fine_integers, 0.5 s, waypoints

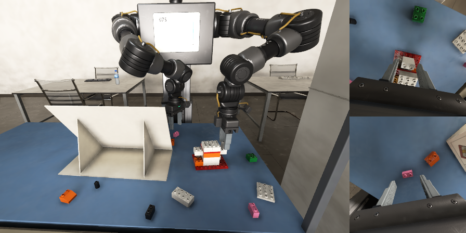R 219 -15 66, 0 0 -100, 79 -61 0, 60. L 443 172 88, -1 0 -100, 100 4 -1, 46. Base. Camera 996 -26 436, -92 1 -38, 2 100 -2
21903,-1533,6628,-28156,-13902,-55,6029,44294,17233,8823,-21744,-22590,93,4629,0,0,0

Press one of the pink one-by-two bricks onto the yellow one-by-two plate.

21921,-1656,5044,-28220,-13775,-57,6029,46421,22077,12824,-22001,-22451,-15,4629,-1,0,-2
